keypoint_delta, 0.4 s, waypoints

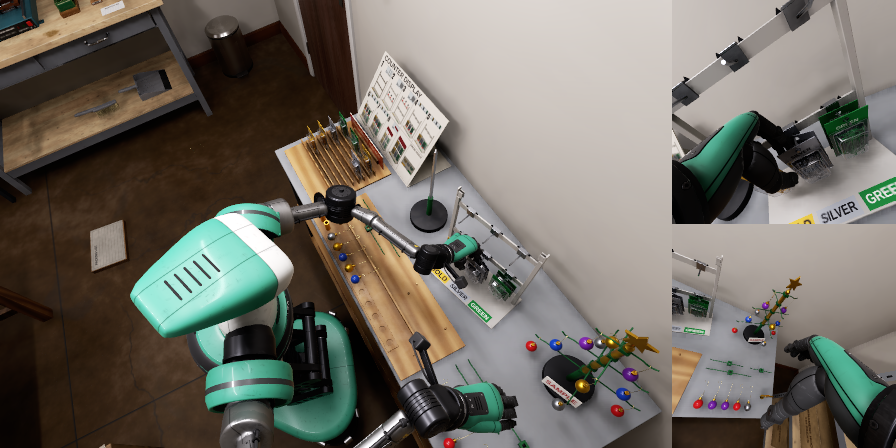R 141 868 101, 0 100 0, 99 0 12, 96, tips 15 -12 123, 21 106 124, 4 106 125, -13 107 122, -28 104 102. L 251 1164 530, 31 95 6, -74 29 -60, 25, tips 11 -12 125, 24 -51 125, 6 -53 125, -10 -43 56, -22 -42 51. Base. Camera 1301, -11 86 50, 99 13 0

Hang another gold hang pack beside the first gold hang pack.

R500500500 L498480498503498503496501498t500499500i500500500m500500499r500500500l500500500
